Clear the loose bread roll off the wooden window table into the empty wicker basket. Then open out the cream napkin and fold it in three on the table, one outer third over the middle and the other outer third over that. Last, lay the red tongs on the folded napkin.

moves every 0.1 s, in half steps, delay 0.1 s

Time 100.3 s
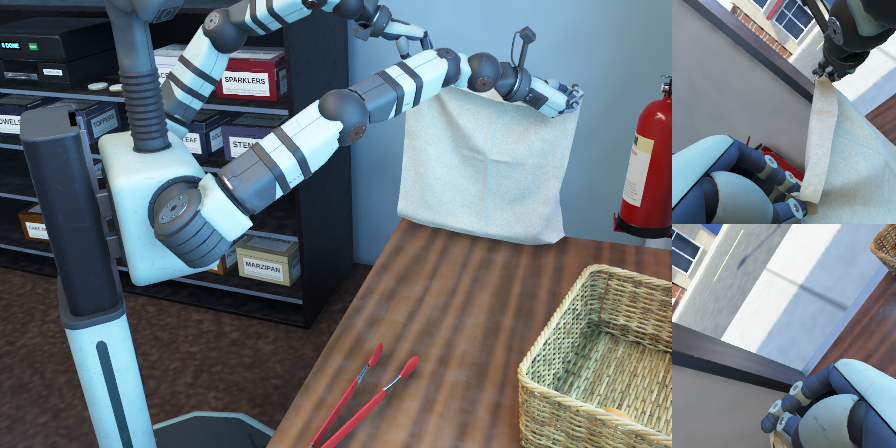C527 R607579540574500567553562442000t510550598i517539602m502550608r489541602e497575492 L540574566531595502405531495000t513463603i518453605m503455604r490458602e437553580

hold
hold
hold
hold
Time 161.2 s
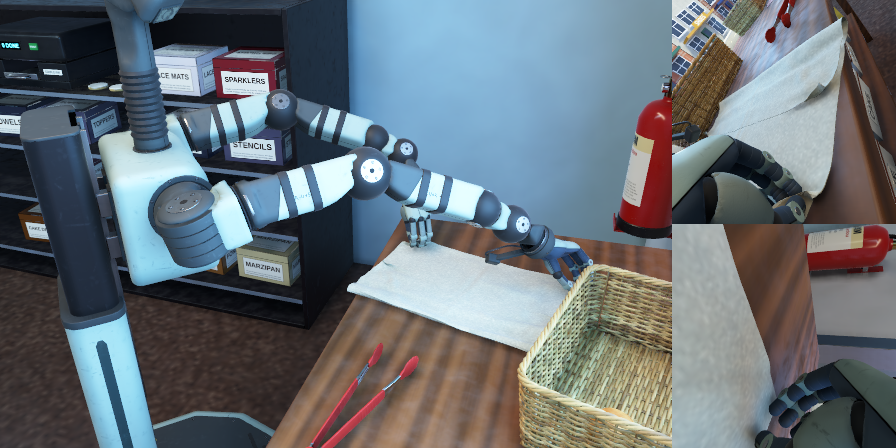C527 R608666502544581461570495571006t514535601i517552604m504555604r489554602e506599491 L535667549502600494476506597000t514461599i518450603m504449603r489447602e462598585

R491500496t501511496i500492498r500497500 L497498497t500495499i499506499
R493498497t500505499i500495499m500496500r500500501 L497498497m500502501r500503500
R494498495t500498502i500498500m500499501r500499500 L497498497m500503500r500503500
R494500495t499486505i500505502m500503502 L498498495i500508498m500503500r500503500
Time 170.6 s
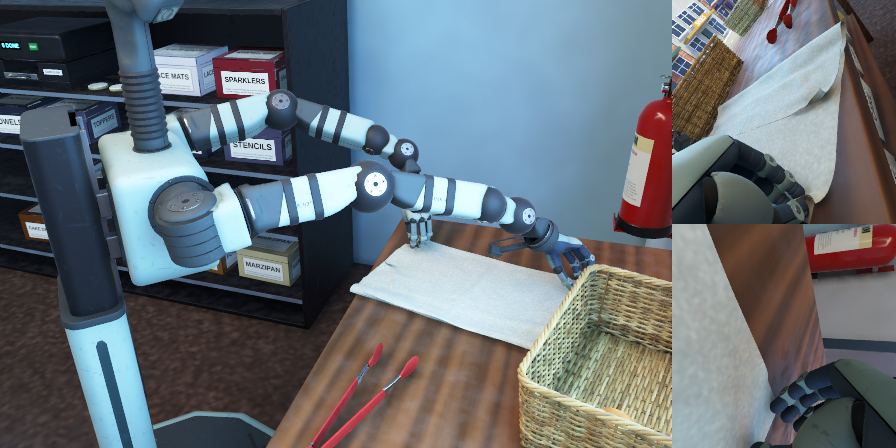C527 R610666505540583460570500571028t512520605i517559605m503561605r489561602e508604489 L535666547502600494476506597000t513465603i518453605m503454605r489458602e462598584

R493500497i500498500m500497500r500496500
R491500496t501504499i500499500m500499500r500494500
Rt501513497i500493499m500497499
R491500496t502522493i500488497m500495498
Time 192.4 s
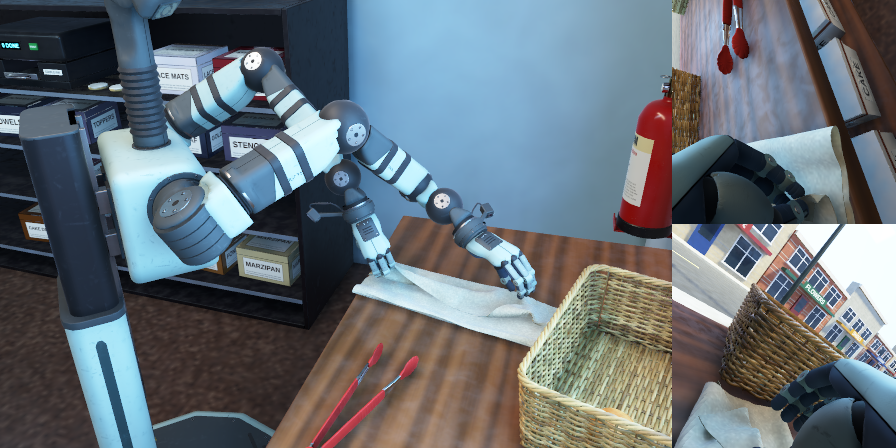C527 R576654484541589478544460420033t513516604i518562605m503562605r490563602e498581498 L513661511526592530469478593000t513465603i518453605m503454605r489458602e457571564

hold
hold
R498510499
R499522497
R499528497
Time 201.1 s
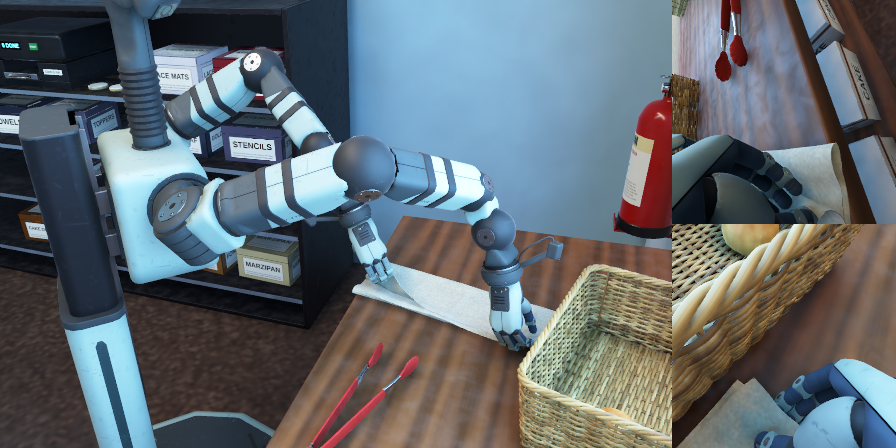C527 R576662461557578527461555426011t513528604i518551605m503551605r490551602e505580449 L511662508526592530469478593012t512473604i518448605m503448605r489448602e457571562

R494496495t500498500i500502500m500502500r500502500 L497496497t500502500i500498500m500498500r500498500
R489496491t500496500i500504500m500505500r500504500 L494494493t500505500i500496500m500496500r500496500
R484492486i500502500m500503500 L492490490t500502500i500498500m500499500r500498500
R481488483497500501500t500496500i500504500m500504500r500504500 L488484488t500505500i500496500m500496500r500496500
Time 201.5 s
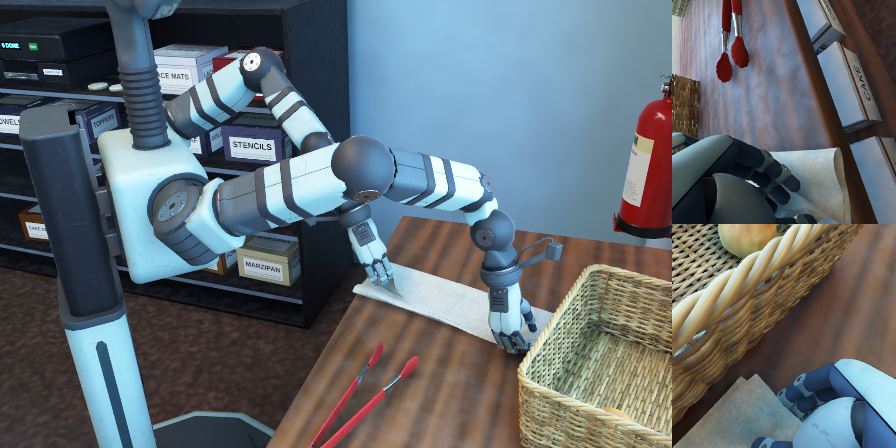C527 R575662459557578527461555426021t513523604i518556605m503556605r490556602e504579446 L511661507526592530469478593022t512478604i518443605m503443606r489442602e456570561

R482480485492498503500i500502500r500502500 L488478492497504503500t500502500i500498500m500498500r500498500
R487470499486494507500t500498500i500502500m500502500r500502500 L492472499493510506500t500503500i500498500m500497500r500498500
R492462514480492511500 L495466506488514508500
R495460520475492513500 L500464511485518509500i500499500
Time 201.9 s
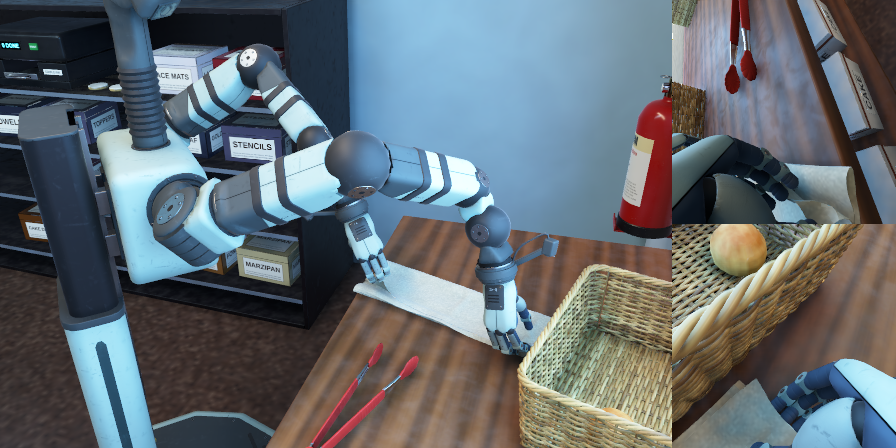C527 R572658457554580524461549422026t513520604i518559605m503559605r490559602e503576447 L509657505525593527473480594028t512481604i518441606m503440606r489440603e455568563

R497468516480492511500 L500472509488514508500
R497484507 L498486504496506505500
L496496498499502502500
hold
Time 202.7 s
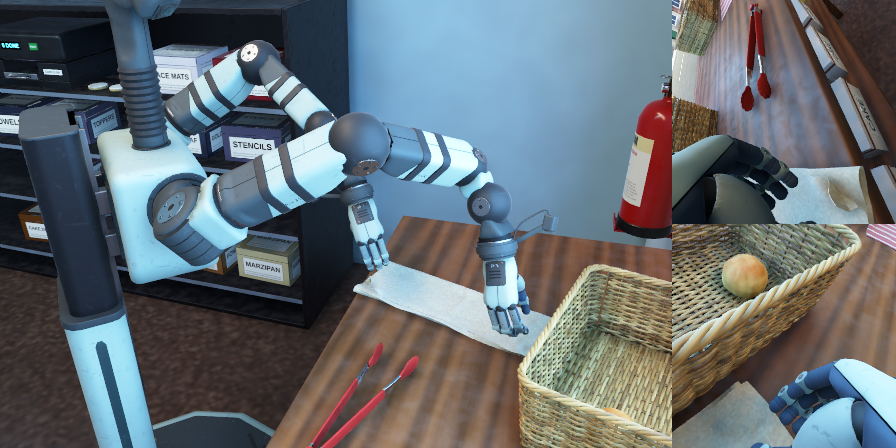C527 R572653459548587515462535414027t512520604i518559605m503559605r490560602e503574458 L510652506522596517483486598030t512482604i518440606m503439606r489439603e455568569

R485494493498488504500t500498500i500502500m500502500r500502500 L498500499499486502500
R475490487497476507500 L498500499496470505500r500499500
R472490485496472509500t500496500i500504500m500504500r500504500 L496498500494464504500
R472490485494472508500t500498500i500501500m500501500r500501500 L497498503495464502500e503506503
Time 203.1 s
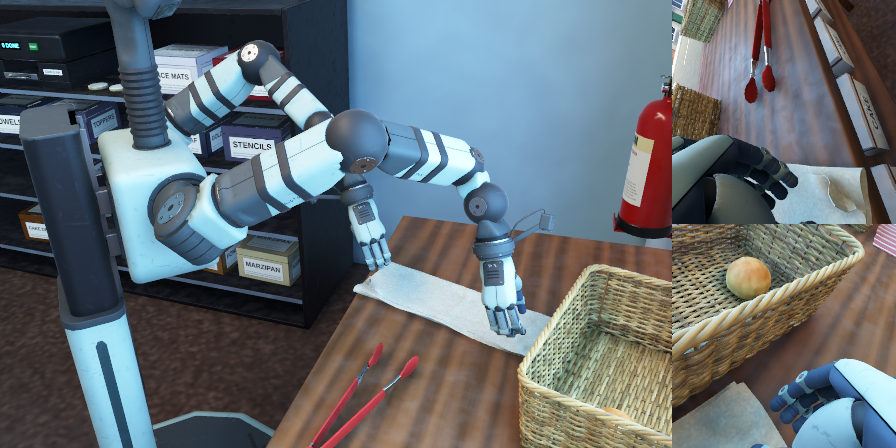C527 R569652458544588518469533411030t512518604i518561605m503561605r490561602e502572455 L510652506518597518473487595030t512482604i518440606m503439606r489439603e455568569

R474492486494472508500t500496500i500504500m500504500r500504500 L498500504495466502500
R474492484494472508500t500498500i500501500m500501500r500501500 L497502503494466504500i500499500
R473492483494472508500t500495500i500504500m500504500r500504500 L497500501494464504500
R474492486494472508500t500498500i500501500m500501500r500501500 L497500501495466502500
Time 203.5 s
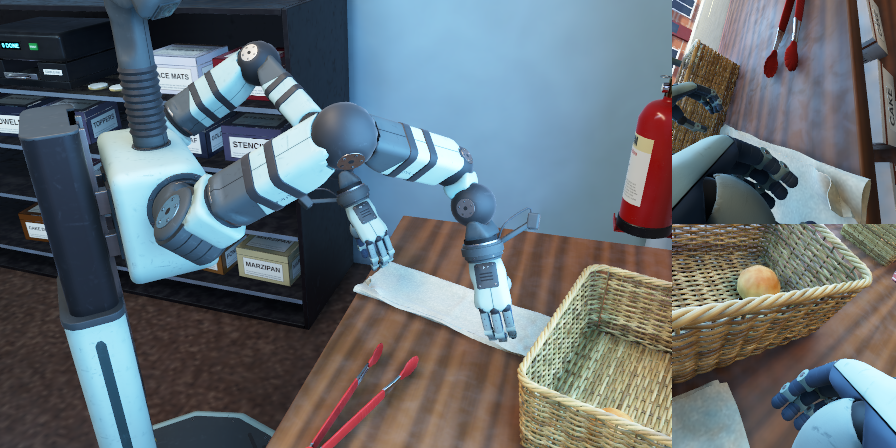C527 R563650454533592522489527404037t512515604i518564605m503564605r490565602e497567447 L509652506510598518446490583030t512482604i518439606m503439606r489438603e455568569

R474492486492472507500t500496500i500504500m500504500r500504500 L497500501495466502500
R474492486492472507500t500499500i500501500m500501500r500501500 L497500501495464502500t500501500m500499500
R474494486492474507500t500496500i500504500m500504500r500504500 L497500501493464501500
R473496488490474507500t501499500i500501500m500501500r500501500 L497500503494466499500
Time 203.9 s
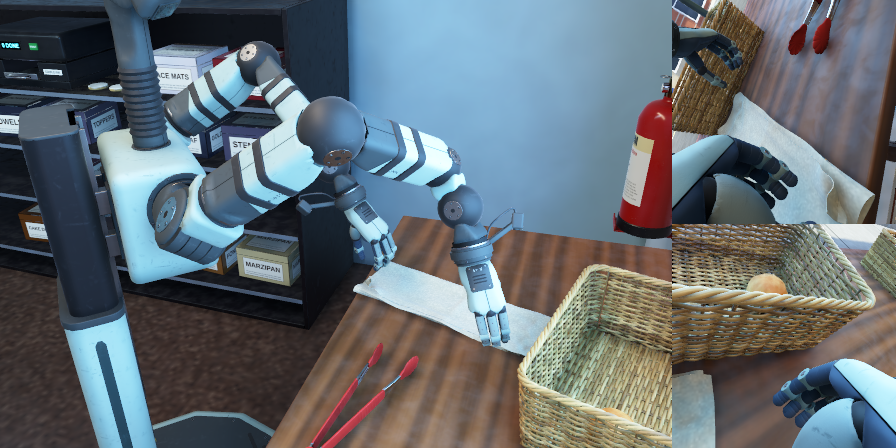C527 R557649451523595523508522403043t512511604i518567605m503567605r490568602e493563443 L509653506503599515426492566031t512482604i518439606m503439606r489438603e455568566

R473498488490472507500t501496500i500504500m500504500r500504500 L497502503494466499500
R473498488490472507500t500499500i500501500m500501500r500501500 L495502502494466499500
R474498486490474507500t500496500i500504500m500504500r500504500 L496502500494466499500
R474500486489474506500t500499500i499501500m500501500r500501500 L497502501494466499500
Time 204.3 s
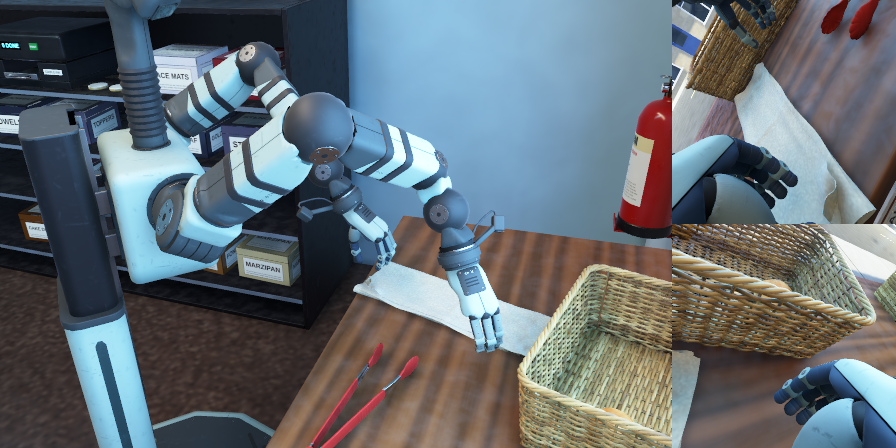C527 R552649447513597520528515405049t513508604i518570606m503570605r490571602e489561439 L508653506500599511411495545032t512483604i518439606m503438606r489438603e455568563

R473502488489474504500t500496500i499504500m500504500r500504500 L498502504494466499500
R474502490489474504500t500499500i500501500m500501500r500501500 L497502503494466499500e506510483
R474504488489474504500t500496500i500504500m500504500r500504500 L497502503495466498500
R474504488489476504500t500495500i500505500m500505500r500505500 L497504503495468498500
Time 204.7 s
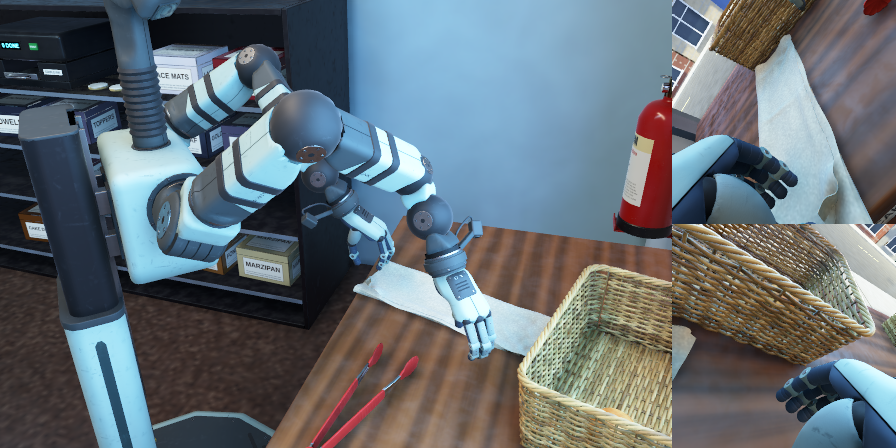C527 R547650444507599514543510410055t513506604i517573606m503573605r490574602e486560436 L508654507498600507403497524032t512483604i518439606m503438606r489438603e456569560

R481502494494486504500m500504500r500504500 L497502501496480498500e510516492
R492498499497496501500 Le516526509
R497498501 L498500504500498500500e516528514
R490500498495490502500t500498500i500501500m500502500r500502500 L497502503498488499500e514528502
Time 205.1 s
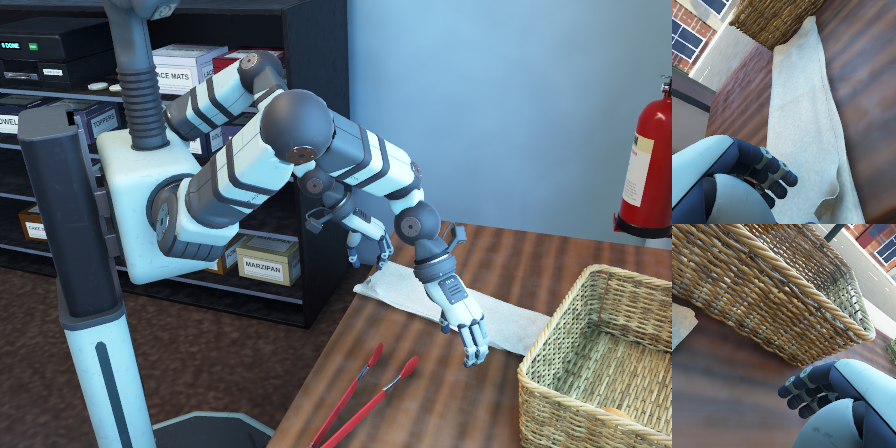C527 R544651442504599510553506416064t513501604i517578606m503578605r489578602e484559434 L508655506498600504400498508032t512483604i518439606m503438606r489438603e458573560

R480502491492480503500 L495502502496476498500
R482502492493484501500i500501500 L496500500497480497500e511522490
L496498498e514528502
R497498503t500499500i500501500 L499500502500498500500e515532507
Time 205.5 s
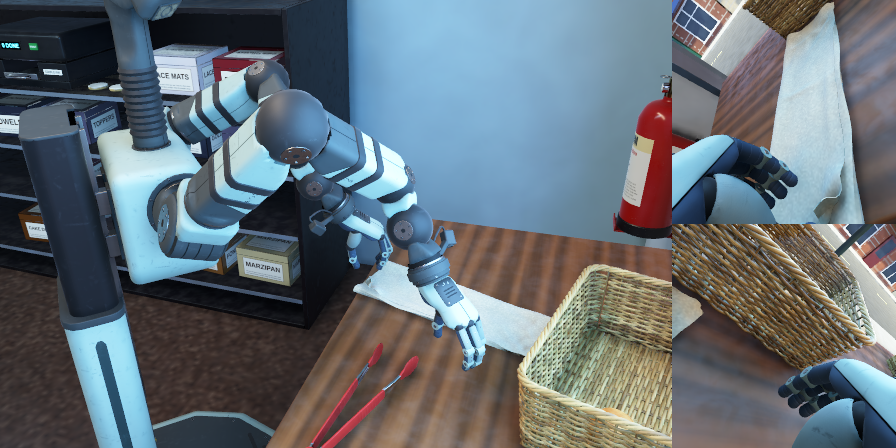C527 R541651441502600505561503421067t512499604i517579606m503579605r489580602e483558433 L508655506499600502400499496032t512483604i518439606m503438606r489438603e461578559

R489500500496492500500i500502500m500502500r500501500 L498502504498488499500e506514492
R479502493493482501500t500499500 L497502503496476498500e495492472
R480502491493484501500r500501500 L494500499497478497500
hold
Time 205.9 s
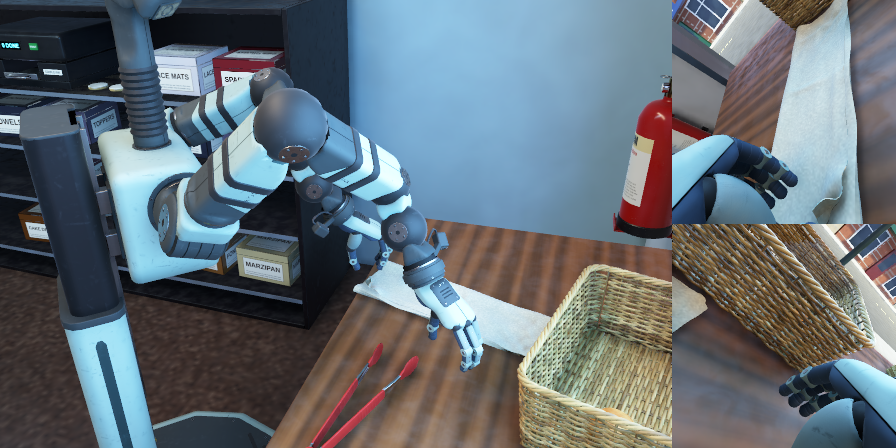C527 R539652440501600502567501426070t512498604i518581606m503581605r489581602e481558431 L508655507500600500401500485032t512483604i518439606m503438606r489438603e461579556

hold
L500500504
hold
hold
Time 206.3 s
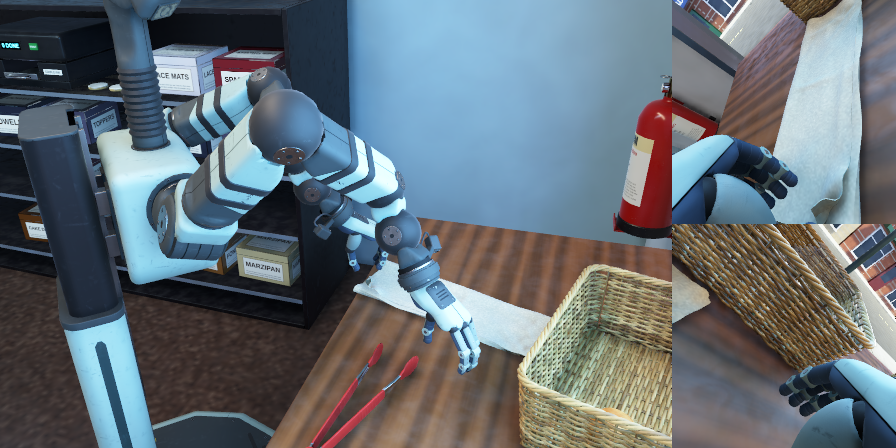C527 R538652440501600501569500427071t512498604i518581606m503581605r489581602e481558431 L508656507500600500402500482032t512483604i518439606m503438606r489438603e461579556

R496498498
R496498498
hold
hold
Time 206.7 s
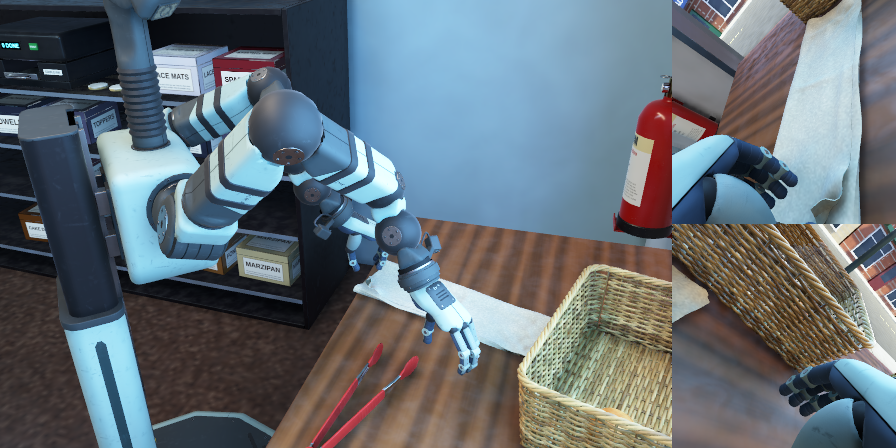C527 R538652439501600501568500427071t512498604i518581606m503581605r489581602e481558431 L508656507500600500402500482032t512483604i518439606m503438606r489438603e461579556

L497512503
R498498499 L496528505
L496534505e511528500
L497530503e511528500
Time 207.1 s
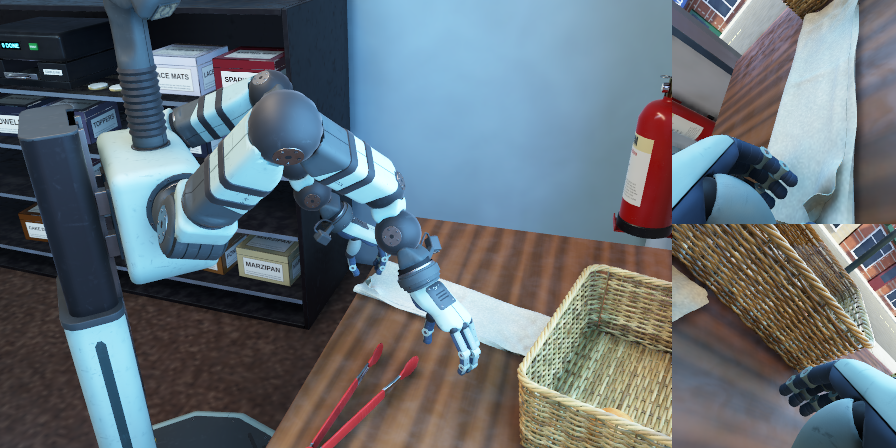C527 R538652439501600501568500427071t512498604i518581606m503581605r489581602e481558431 L508660507500600500402500482032t512483604i518439606m503438606r489438603e462582556

L495518502
L495504502500500500500
hold
Lt500498500i500502500m500503500r500502500
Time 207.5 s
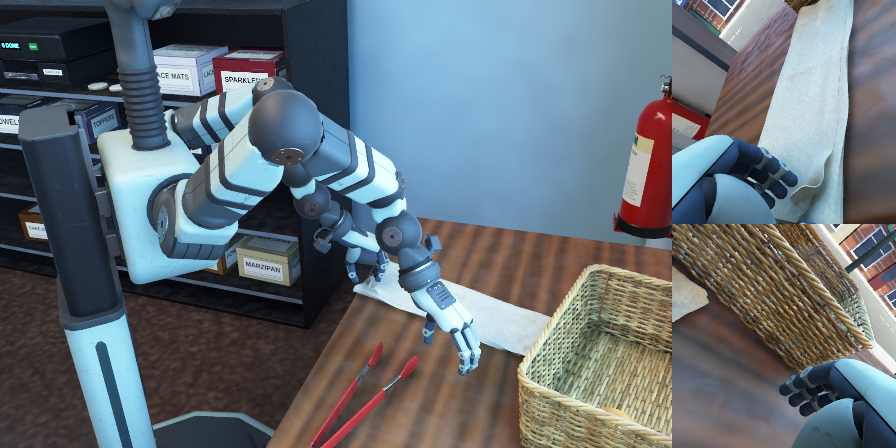C527 R538652439501600501568500427071t512498604i518581606m503581605r489581602e481558431 L507663507500600500402500482032t512483604i518439606m503438606r489438603e463584556

Lt501497500m500502500
L499500502t501492499i500505499m500503499
Lt500499500i500501500m500501500
hold
Lt500501500i500501500m500501500r500503500
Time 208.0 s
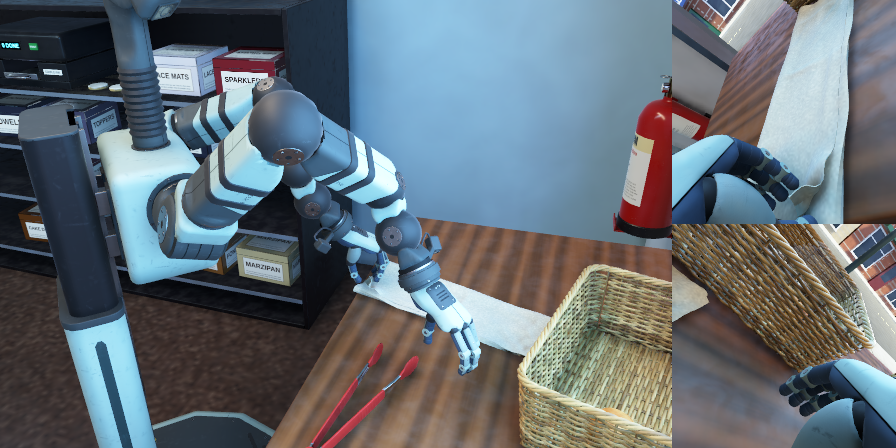C527 R538652439501600501568500427071t512498604i518581606m503581605r489581602e481558431 L508663508500600500402500482025t513479604i518442605m503441605r489440603e463584556

Lt500499500
Lt500494499i500504499m500502499
Lt500499500i500501500m500502500
Lt500498500i500501500r500503500
Lt500502501i500499501
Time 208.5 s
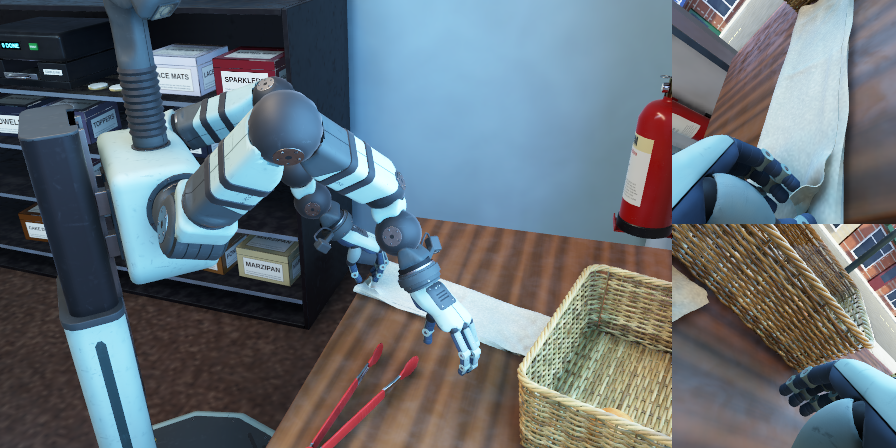C527 R538652439501600501568500427071t512498604i518581606m503581605r489581602e481558431 L508663508500600500402500482020t513476604i518444605m503443605r489443603e463584556

Lt500499500i500502500m500503500
Lt500497500m500502500
Lt500499500
Lt500499500i500501500
Lt500495498i500504499m500502499r500503500
Lt500498500i500502500m500503500
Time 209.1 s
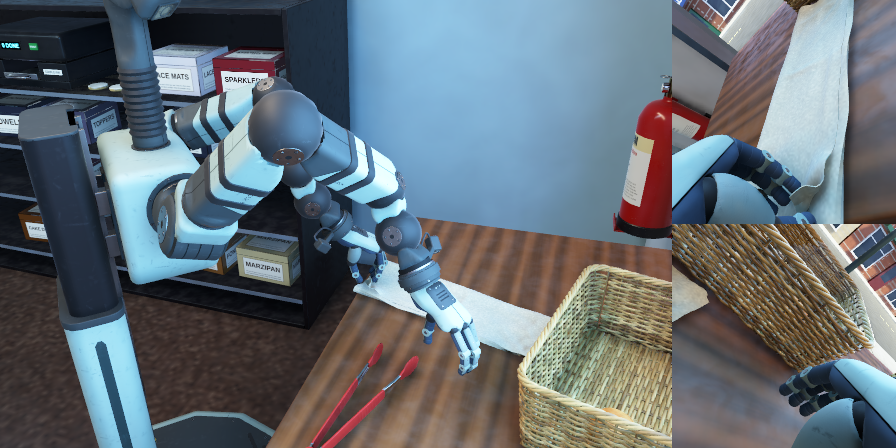C527 R538652439501600501568500427071t512498604i518581606m503581605r489581602e481558431 L508663508500600500402500482015t513474604i518447605m503446605r489447603e463584556

Lt500500501i500499500m501500500
Lt500497500i500501500m500501500
Lt500500501i500502500m500502500
Lt500499500i499500500m500501500
Lt500495499i500502500m500502500
Lt500499500i500499500m500499500
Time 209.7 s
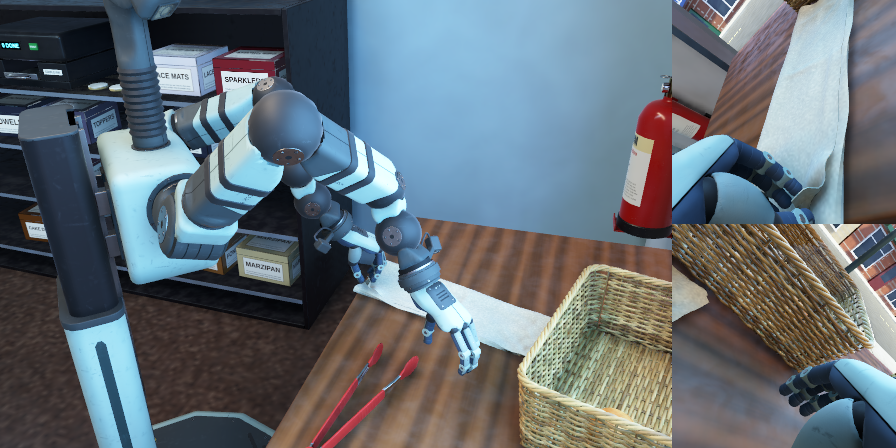C527 R538652439501600501568500427071t512498604i518581606m503581605r489581602e481558431 L508663508500600500402500482011t513472605i518449605m503449605r489449602e463584556

Lt500496499i500501500m500501500r500504500
Lt500501500r500502500
Lt500497500i500503500m500504500r500505500
Li500504500m500504500r500506500
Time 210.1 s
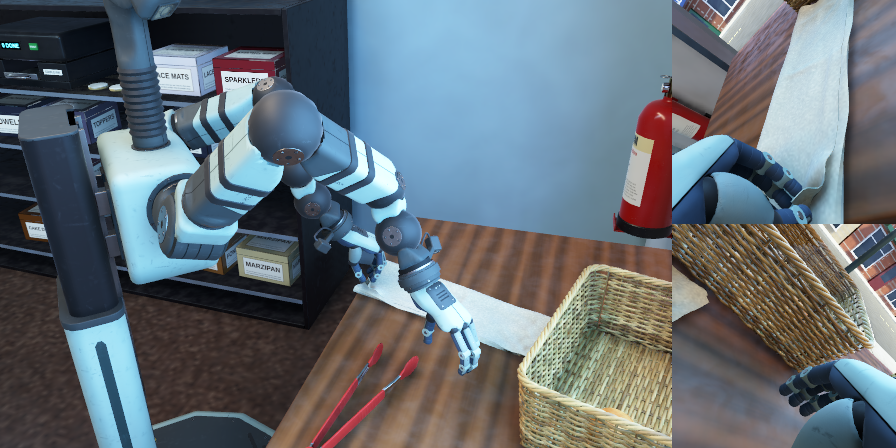C527 R538652439501600501568500427071t512498604i518581606m503581605r489581602e481558431 L508663508500600500402500482007t513469604i517449605m503449605r489451603e463584556

Lm500505500r500506500
Lt500497500i500504500m500505500r500506499
Lt500497500i500504500m500505500r500506499
Lt500497500i500504500m500505500
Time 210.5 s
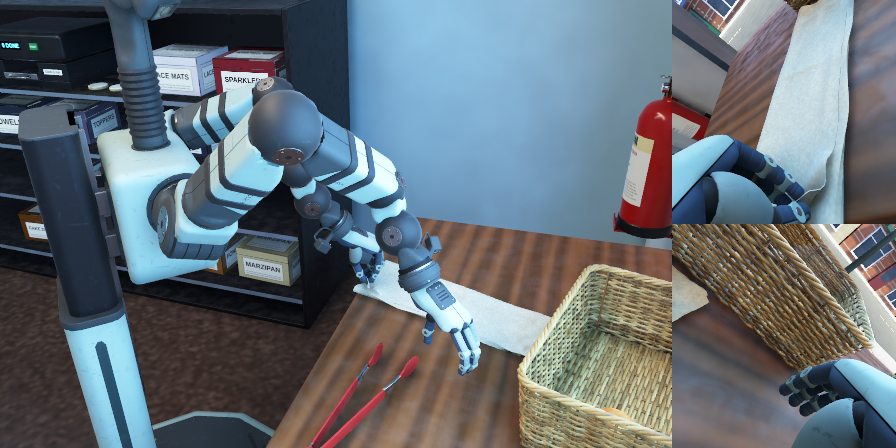C527 R538652439501600501568500427071t512498604i518581606m503581605r489581602e481558431 L508663508500600500402500482000t513466604i517454605m503455605r489459602e463584556

Lt500496500i500505500m500505500
Lt500496500i500505499m500505500
Lt500494500i500506499
Li500503499m500501499
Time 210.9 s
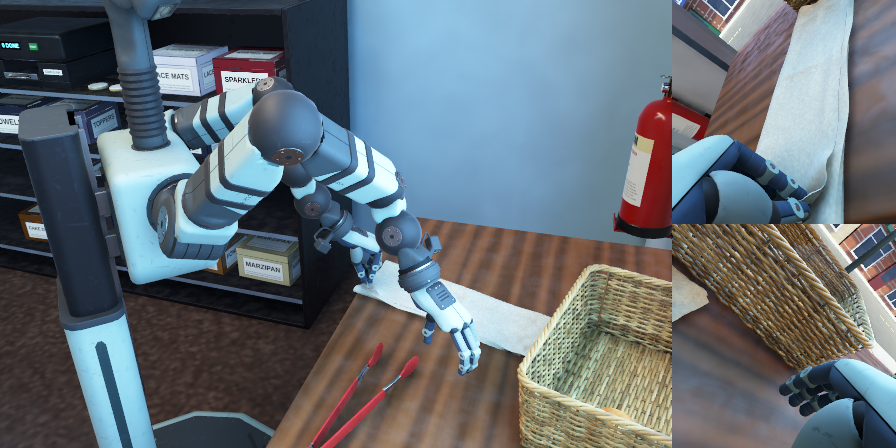C527 R538652439501600501568500427071t512498604i518581606m503581605r489581602e481558431 L508663508500600500402500482000t513466605i518457606m503460606r489462602e463584556

Lt501491497i499506498m500503498
Lt501484495i499509497m501505498
Lt502483494i499509496m501505498
hold
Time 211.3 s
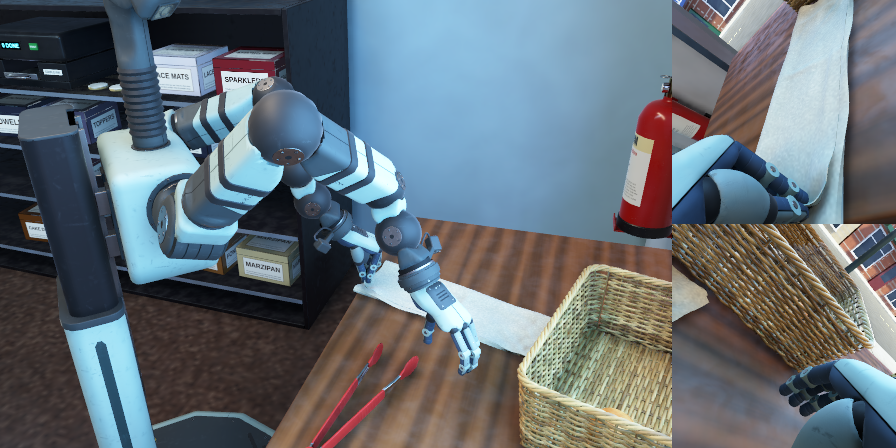C527 R538652439501600501568500427071t512498604i518581606m503581605r489581602e481558431 L508663508500600500402500482000t512463605i519459605m504461606r489462602e463584556

hold
hold
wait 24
L492498499503510488500
L486498496504520476500
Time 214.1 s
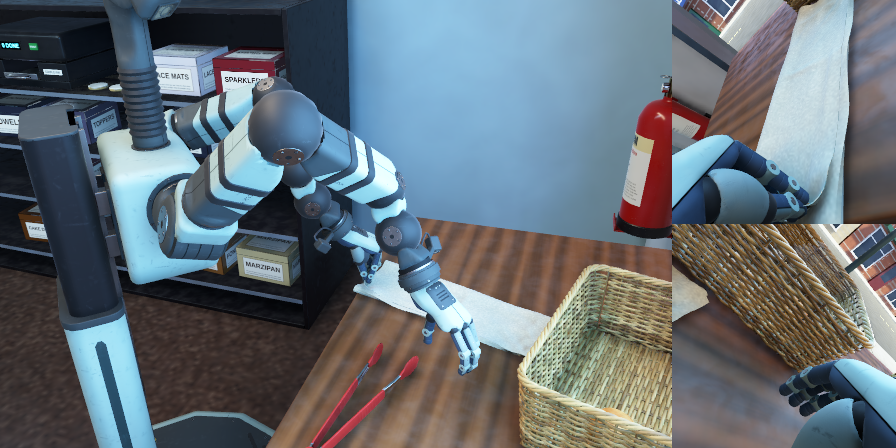C527 R538652439501600501568500427071t512498604i518581606m503581605r489581602e481558431 L507663507504600501401504485000t512462605i519459605m504461606r489462602e463584556

L485498495502522472500
L485498495500522471500
L486498498500522471500
L484498497500522471500
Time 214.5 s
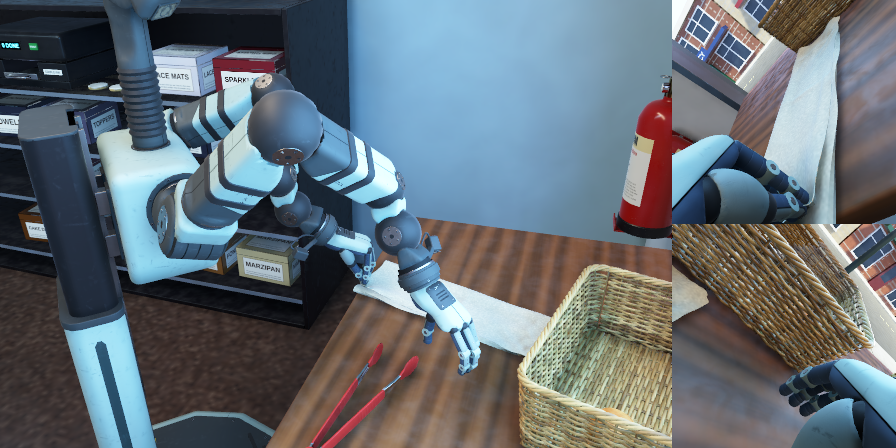C527 R538652439501600501568500427071t512498604i518581606m503581605r489581602e481558431 L505663506522597499403522500000t512462605i519459605m504461606r489462602e462582557

R497498501 L484500497498524471500e503508508
L486500498496522474500e508520517
L489500500498512484500t502491497i499505498m500502498r500497501e507518514
L491500500499504493500t501496499i499503499m500501499
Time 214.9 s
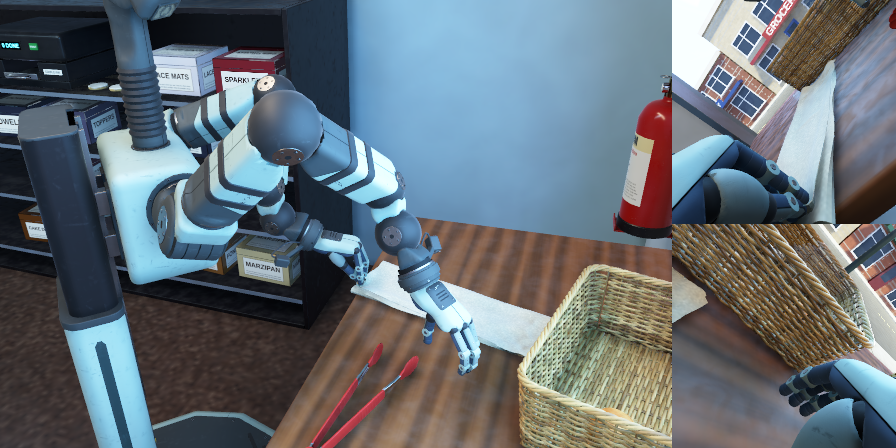C527 R538652439501600501568500427071t512498604i518581606m503581605r489581602e481558431 L503663506540591493410541515000t512462605i519459605m504461606r489462602e463584559

Lt501503499i499498500m500494500r500494500
L494498499t501501500i499500500m500499499r500498500
L494498499t502504499i499497500m500497499r500496500
L493498501m500499500r500498500
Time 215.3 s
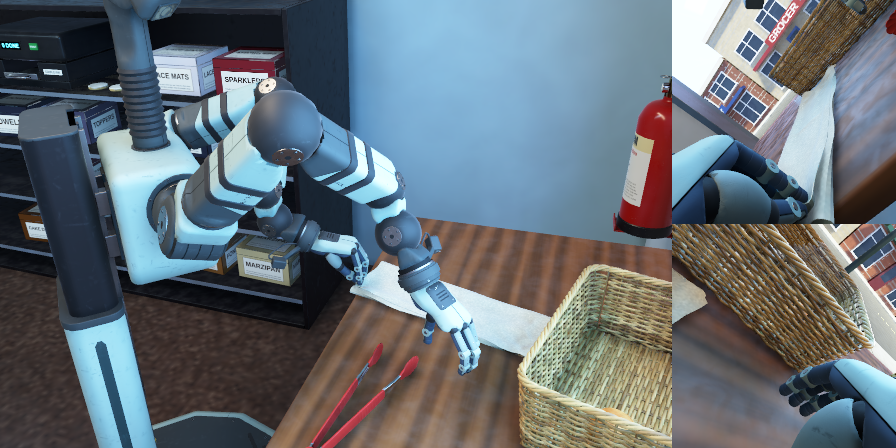C527 R538652439501600501568500427071t512498604i518581606m503581605r489581602e481558431 L503663505542590493411543515000t512464605i518456606m503457605r489457602e463585559

Lt502506499i499495499m500495500r500495500
L494498499t502503500i499497500m500498500r500498500
L494498499t501505500i499495500m500495500r500496500
L493498501t499503500i500497500r500497500
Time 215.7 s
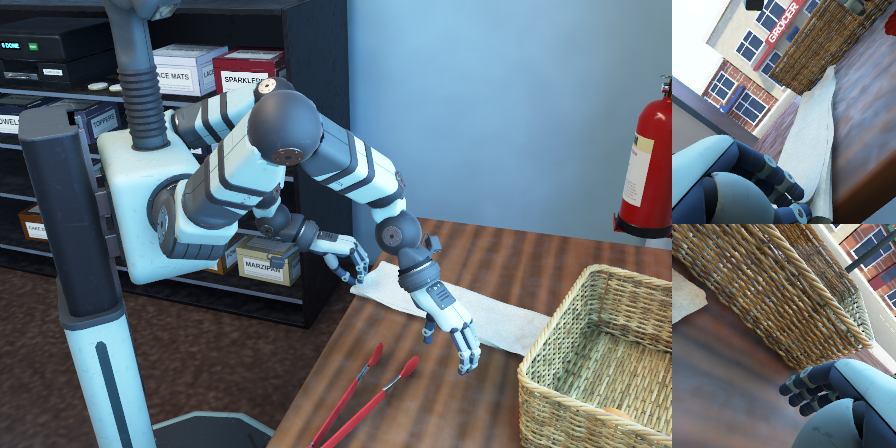C527 R538652439501600501568500427071t512498604i518581606m503581605r489581602e481558431 L502663505542591493411542515004t514469604i517452605m503453605r489453602e463585558

L487494501t499505500i501495500m500494500r500494500
L482490501500502500500t499502500i501498500m500497500r500497500
L484480502500504504500t500504500i501496500m500495500r500495500
L491470505502508510500t500506500i500494500m500493500r500493500
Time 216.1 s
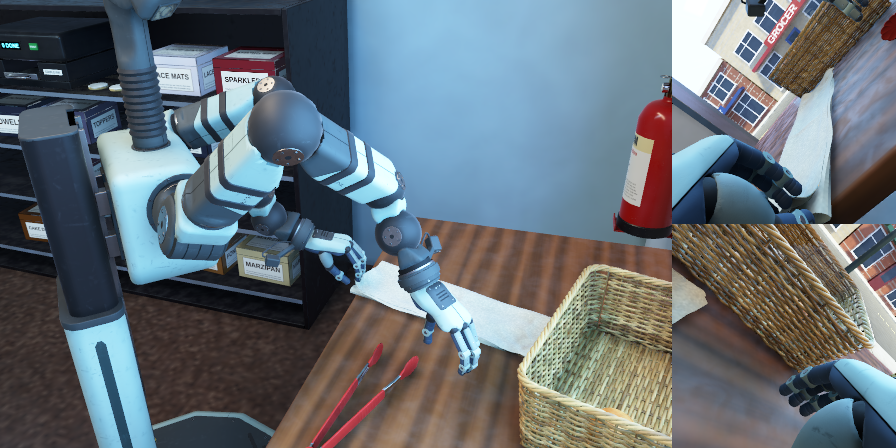C527 R538652439501600501568500427071t512498604i518581606m503581605r489581602e481558431 L499660505541591492410541517013t513473604i518448605m503448605r489448602e462583559

L496462505504510511500t500507500i500493500m500493500r500493500
L500458504502512510500
L499472502501508507500
L497490501
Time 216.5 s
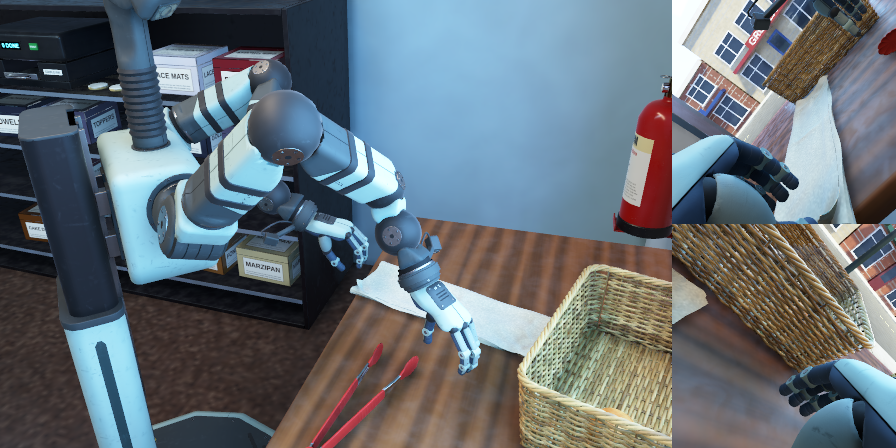C527 R538652439501600501568500427071t512498604i518581606m503581605r489581602e481558431 L499653506534594491409535523026t513480604i518441605m503441605r489441602e460578568

hold
hold
R511498543t500498500i500501500m500501500r500502500
R527498585
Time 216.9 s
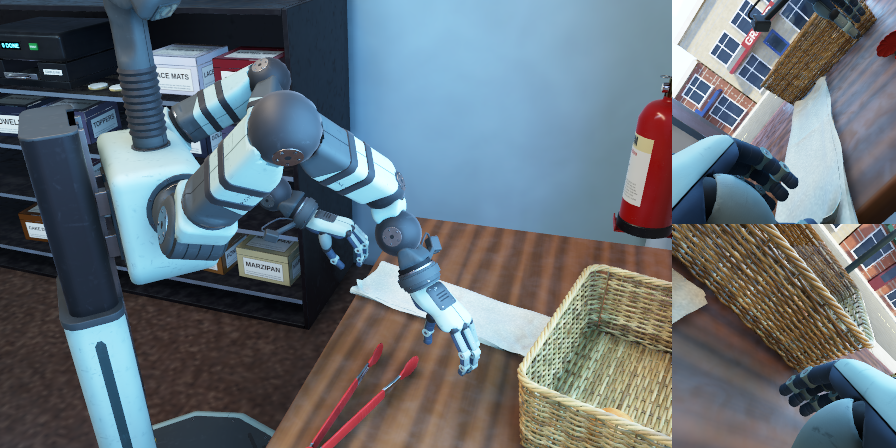C527 R538652440501600501568500427071t512498604i518581606m503581605r489581602e481558430 L499653506533594491409534524027t513480604i518441605m503441605r489441602e459577569

R533498603t500495500i500504500m500504500r500505500
R532500604501500498500t500499500i500501500m500501500r500501500
R527504600501496498500t500497500i500503500m500504500r500503500
R525508599501492498500t500496499i500505499m500506500r500505500
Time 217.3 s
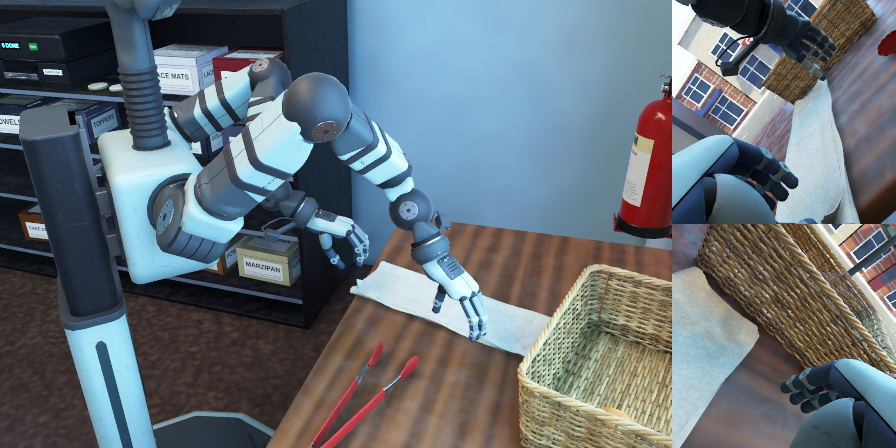C527 R546653465501600501569500428078t512494604i518584606m503584605r489585603e491558453 L499653506533594491409534524027t513480604i518441605m503441605r489441602e459577569

R522514602500486500500
R518520600500480500500
R515526588501480498500
R512532571501484498500
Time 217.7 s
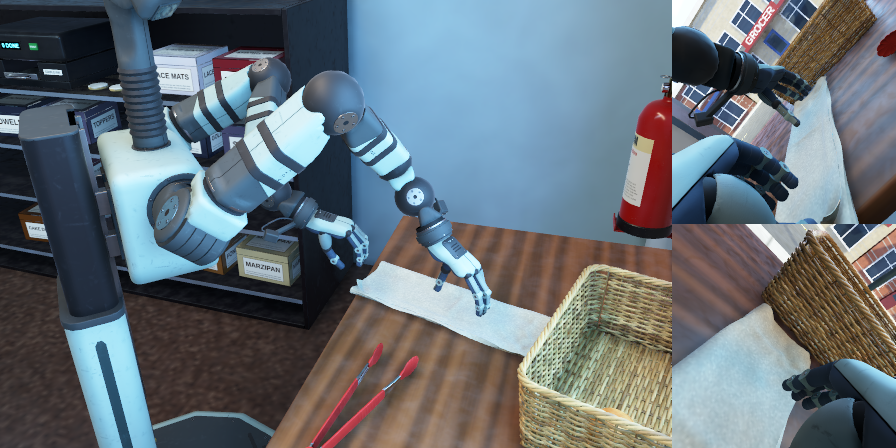C527 R550657484501600501577500436081t512490603i518587605m503589605r489590602e495561466 L499653506533594491409534524027t513480604i518441605m503441605r489441602e459577569

R506536540500490500500
R501538513
R497528501
R498518499501500498500
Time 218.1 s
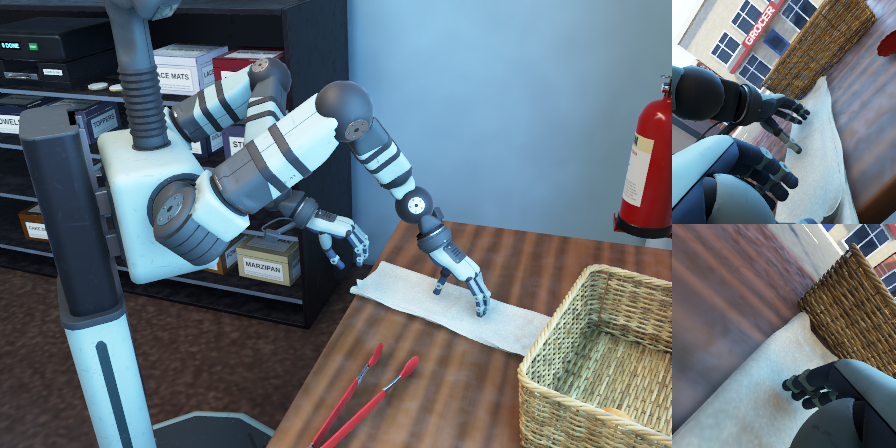C527 R551665491500600501580500441081t512490603i518587605m503589605r489590602e498567474 L499653506533594491409534524027t513480604i518441605m503441605r489441602e459577569

R497508501
Rm501500500
R498506499t501499500
hold
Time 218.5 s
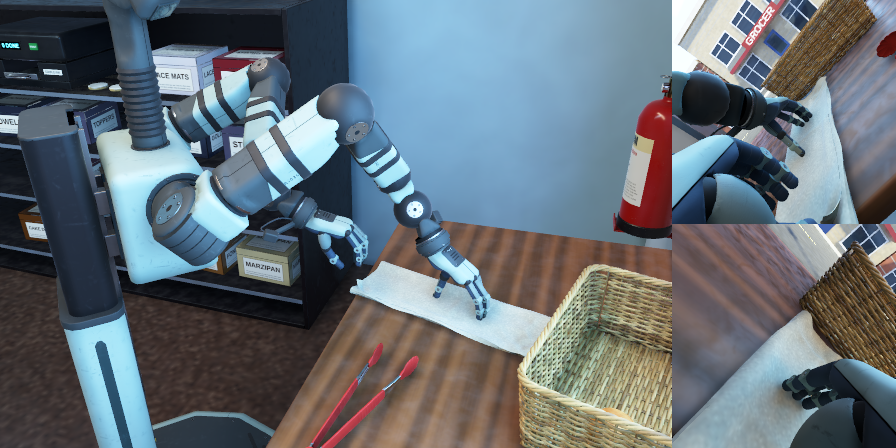C527 R552666491502600501580499441081t512490603i518587605m503590605r489590602e499568475 L499653506533594491409534524027t513480604i518441605m503441605r489441602e459577569

Rm501500501
R497508501
R497512501
R497514501
Rm501500501
